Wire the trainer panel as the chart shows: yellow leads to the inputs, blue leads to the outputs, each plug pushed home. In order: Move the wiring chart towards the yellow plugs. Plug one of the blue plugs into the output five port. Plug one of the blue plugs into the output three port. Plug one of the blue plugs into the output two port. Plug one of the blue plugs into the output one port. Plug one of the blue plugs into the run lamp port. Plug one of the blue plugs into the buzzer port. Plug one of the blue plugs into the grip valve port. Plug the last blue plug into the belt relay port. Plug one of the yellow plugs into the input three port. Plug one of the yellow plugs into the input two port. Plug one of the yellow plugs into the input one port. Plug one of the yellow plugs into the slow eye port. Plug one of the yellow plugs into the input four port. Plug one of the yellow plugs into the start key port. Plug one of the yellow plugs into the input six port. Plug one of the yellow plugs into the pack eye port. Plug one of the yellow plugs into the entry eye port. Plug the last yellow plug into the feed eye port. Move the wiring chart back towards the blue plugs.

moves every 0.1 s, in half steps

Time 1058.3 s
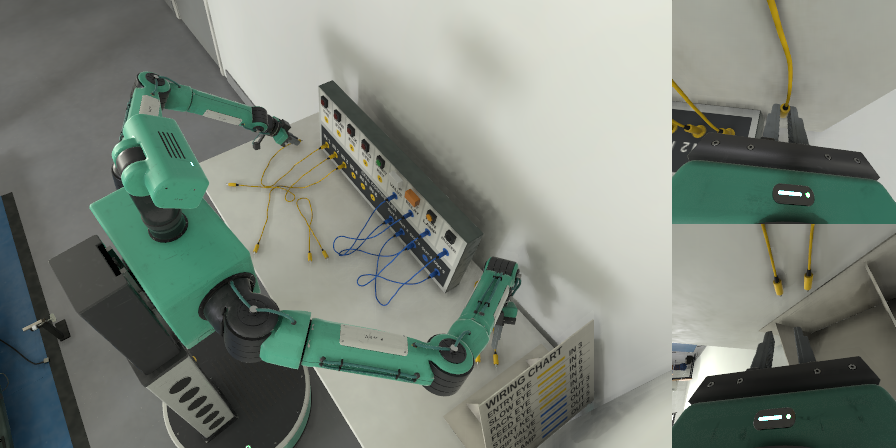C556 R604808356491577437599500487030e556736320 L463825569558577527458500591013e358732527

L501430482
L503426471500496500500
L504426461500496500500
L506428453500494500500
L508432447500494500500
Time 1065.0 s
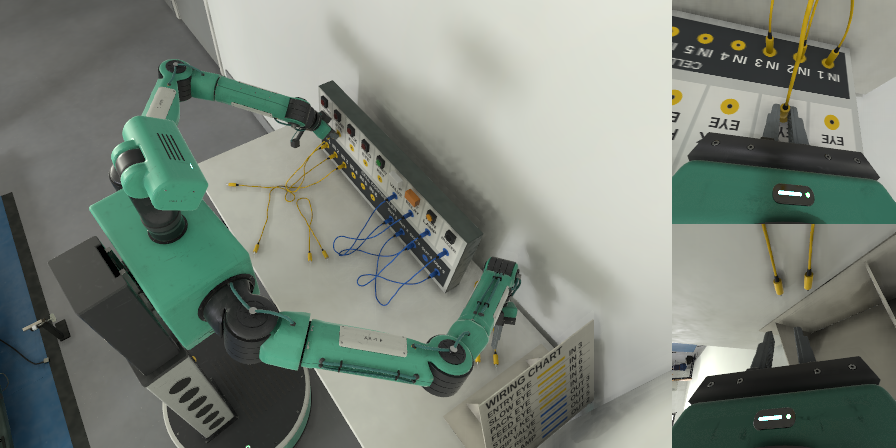C556 R604808356491577437599500487030e556737320 L501786538553577534446500584013e381723529

L511500509
L513500510
L500500500501500498500
hold
hold
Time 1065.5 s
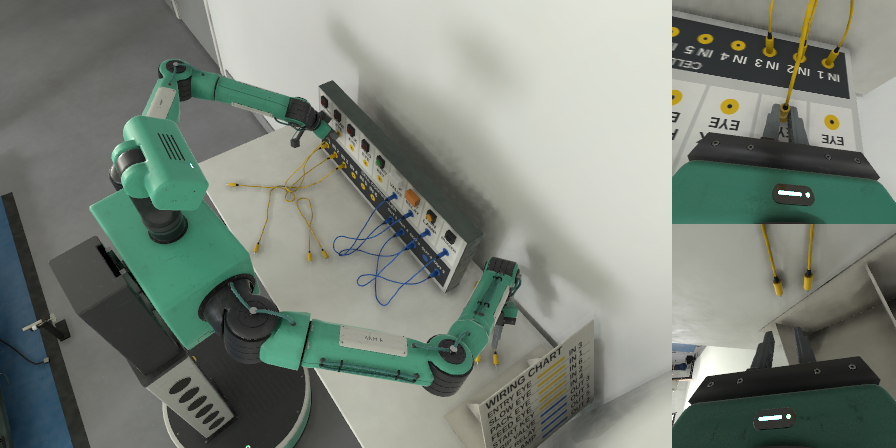C556 R605808356491577437599500487030e556737320 L501786538553577534446500584013e381723529

hold
hold
hold
L500500500502500497500
L497500498
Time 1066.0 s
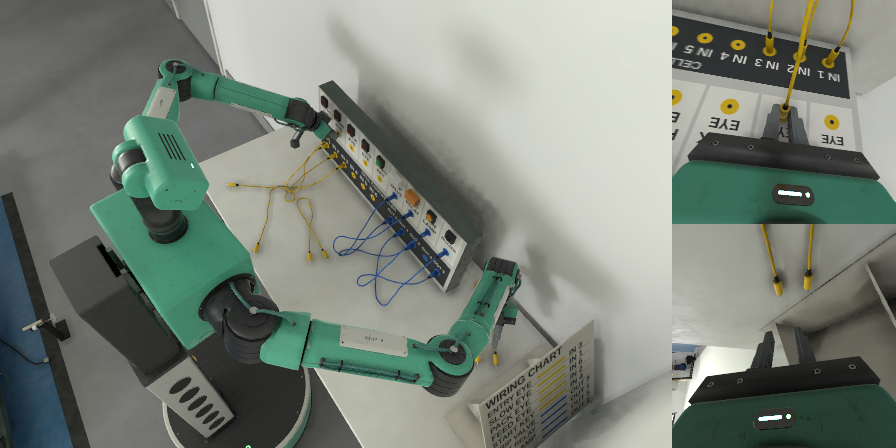C556 R604808356491577437599500487030e556737320 L501787538554576535446500584013e380723529

hold
hold
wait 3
L497498498499500502514
hold
hold
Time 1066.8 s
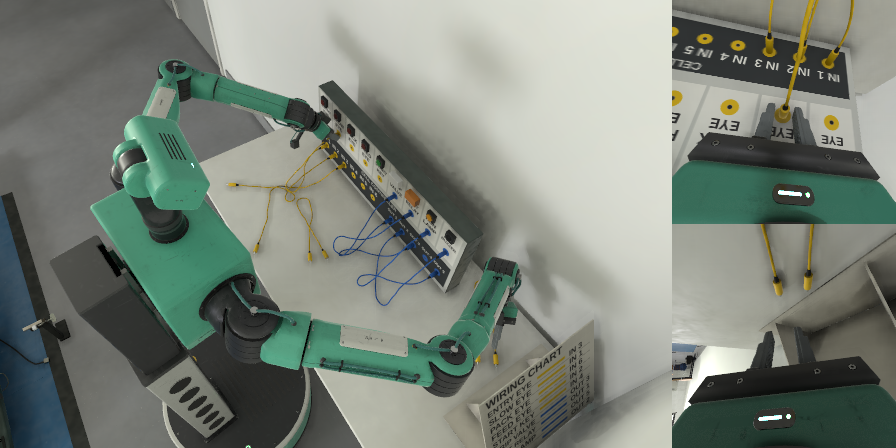C556 R604808356491577437599500487030e556737320 L500787538554577535446500584027e380723529

L498498499
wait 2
L495492497
L490484494
L479472488
L470462480
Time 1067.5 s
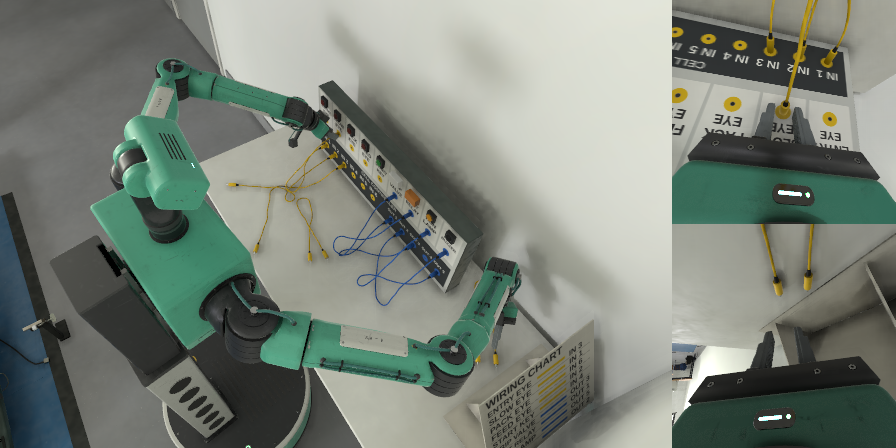C556 R604808356491577437599500487030e555737320 L498784536554577535446500584027e378722529

L460456470
L453452461501498498505
L447458456
L443464451500500500500
L441468450
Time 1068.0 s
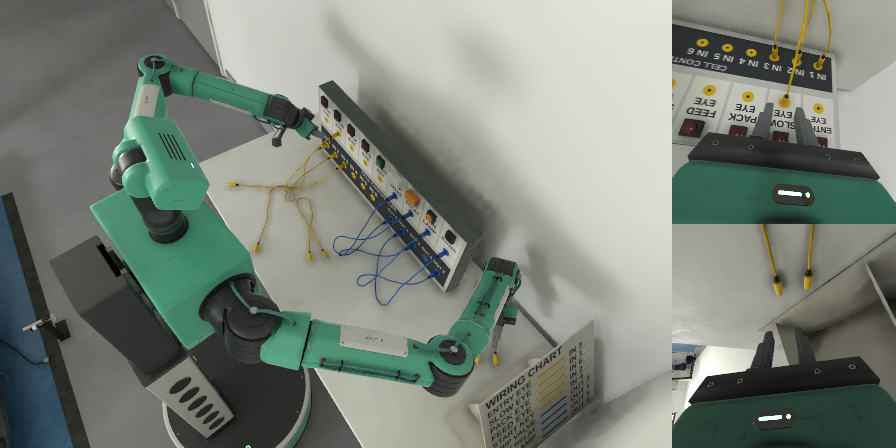C556 R604808356491577437599500487030e556737320 L486773526554576535446500584032e366719529

L444470449
L452474456e468490495
L461476464
L471484474500500500500
L482492483
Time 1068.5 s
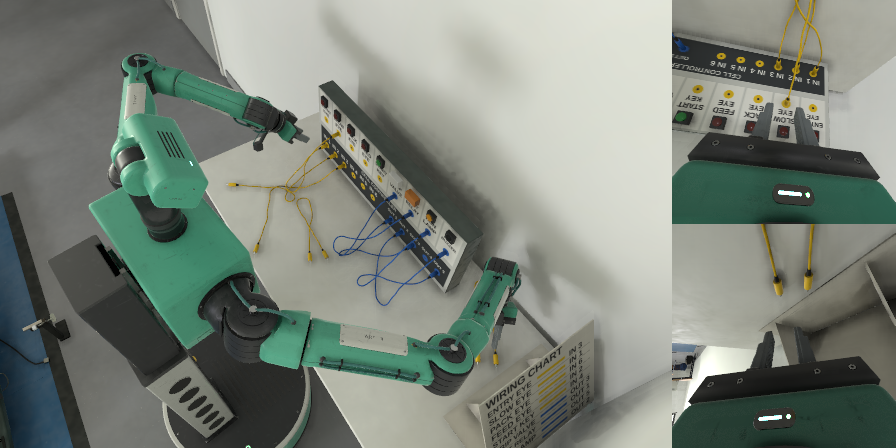C556 R604808356491577437599500487030e555736320 L475767516554576535446500584032e357717527

L491494492
hold
hold
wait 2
L500500496498500499500
L503504488494502499500
